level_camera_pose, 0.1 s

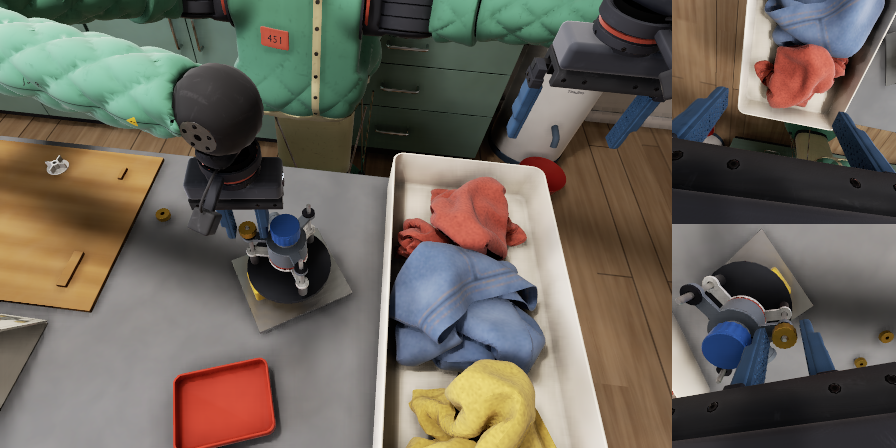R -108 488 331, 0 100 0, -100 0 -4, 33. L 287 338 379, 0 100 0, -99 0 11, 110. Base. Camera 1470, 3 82 57, 100 -3 0
R473622333500600500400500496033 L572585345500600500401500511110 B500500500

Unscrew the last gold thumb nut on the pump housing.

R473622333500600500409500542033
